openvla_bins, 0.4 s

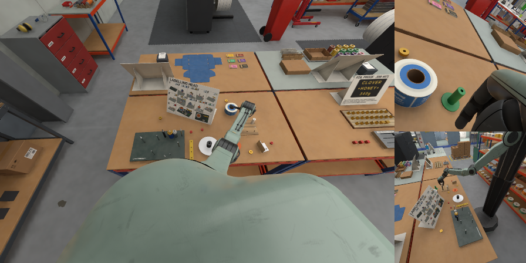R 347 -121 1025, 0 50 86, 55 -72 42, 13, tips 19 34 148, 20 78 150, 8 52 89, -13 48 80. Base. Head -26 59. Camera 943, 0 -51 -86

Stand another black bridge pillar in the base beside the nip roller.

129 130 134 128 128 128 27 128 128 128 128 128 128 128 128 128 128 128 128 128 128 128 128 128
